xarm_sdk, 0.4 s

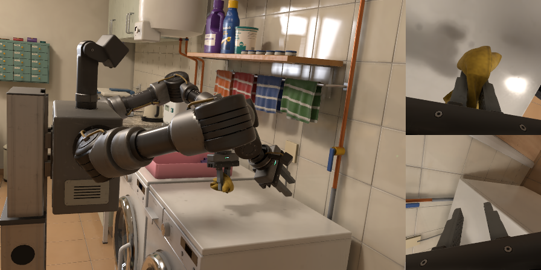R 583 -324 1049, 76 8 -64, -50 -56 -66, 34. L 536 6 938, 3 -20 -98, -98 -20 1, 16. Base. Camera -50 -1242 1375, 36 92 -18, 93 -35 8
right.set_servo_cartesian([582.6, -323.7, 1048.5, -134.2, -22.6, -63.5])
right.set_gripper_position(261)
left.set_servo_cartesian([535.7, 6.1, 938.5, 179.7, -11.7, -78.5])
left.set_gripper_position(121)
base.move(0.0, 0.0, 0.0)

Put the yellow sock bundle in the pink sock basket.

right.set_servo_cartesian([582.5, -323.3, 1048.6, -134.2, -22.7, -63.5])
left.set_servo_cartesian([546.3, 76.2, 963.5, 179.6, -12.8, -67.6])
left.set_gripper_position(102)
